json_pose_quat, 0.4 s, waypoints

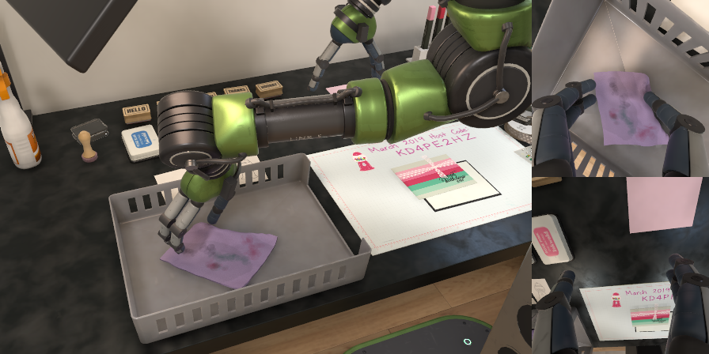R 482 87 99, 2 1 -100, -2 -100 -1, 126, tips 0 -75 146, 12 74 147, -12 74 147. L 219 475 48, 13 25 -96, 52 -84 -15, 66, tips 0 42 146, 12 -42 147, -12 -41 146. Camera -361 566 623, 73 -26 -63, -34 -94 0
{"right": {"position": [0.482, 0.087, 0.099], "rotation": [0.007, -1.000, 0.009, -0.008], "gripper": 0.126, "thumb": [0.000, -0.075, 0.146], "index": [0.012, 0.074, 0.147], "middle": [-0.012, 0.074, 0.147]}, "left": {"position": [0.219, 0.475, 0.048], "rotation": [0.105, -0.954, -0.263, -0.097], "gripper": 0.066, "thumb": [0.000, 0.042, 0.146], "index": [0.012, -0.042, 0.147], "middle": [-0.012, -0.041, 0.146]}}

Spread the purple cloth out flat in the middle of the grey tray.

{"right": {"rotation": [0.008, -1.000, 0.009, -0.008]}, "left": {"position": [0.222, 0.471, 0.045], "rotation": [0.139, -0.955, -0.231, -0.126], "index": [0.012, -0.041, 0.146], "middle": [-0.012, -0.042, 0.146]}}
